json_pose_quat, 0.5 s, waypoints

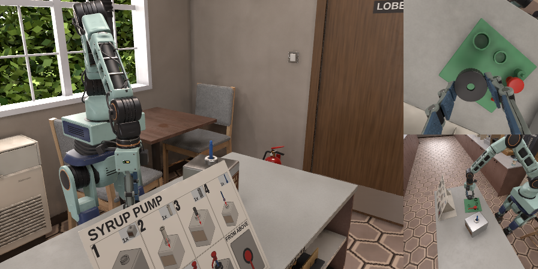R 500 -238 111, 0 0 -100, -68 73 0, 56. Camera 1215 -774 598, -62 73 -30, 77 64 -1
{"arm": {"position": [0.500, -0.238, 0.111], "rotation": [0.001, 0.364, -0.931, 0.001], "gripper": 0.056}}

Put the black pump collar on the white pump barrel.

{"arm": {"position": [0.508, -0.178, 0.186], "rotation": [0.002, 0.605, -0.796, 0.000], "gripper": 0.047}}
